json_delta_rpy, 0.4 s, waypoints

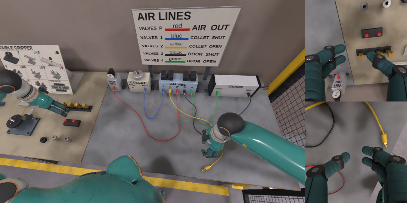R 293 -321 83, -2 9 -100, -98 -18 0, 22, tips 0 -20 145, 12 19 146, -12 18 146. L 348 320 201, 10 -1 -99, 16 99 0, 40, tips 0 29 145, 12 -28 147, -12 -28 146. Base. Camera 106 -171 732, 51 14 -85, 13 -99 -8

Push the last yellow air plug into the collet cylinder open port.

{"right": {"position": {"x": -41.3, "y": -14.7, "z": -20.8}, "rotation": {"roll": -0.9, "pitch": 0.3, "yaw": 16.0}, "thumb": {"thumb_x": 0.0, "thumb_y": 0.0, "thumb_z": -0.1}, "index": {"index_x": 0.0, "index_y": 0.6, "index_z": 0.0}, "middle": {"middle_x": 0.0, "middle_y": 0.1, "middle_z": -0.1}}, "left": {"position": {"x": 0.2, "y": 0.0, "z": 0.0}, "grip": 0.31, "thumb": {"thumb_x": 0.0, "thumb_y": 0.1, "thumb_z": 0.0}, "index": {"index_x": 0.0, "index_y": -0.5, "index_z": -0.1}, "middle": {"middle_x": 0.0, "middle_y": 0.4, "middle_z": -0.1}}}
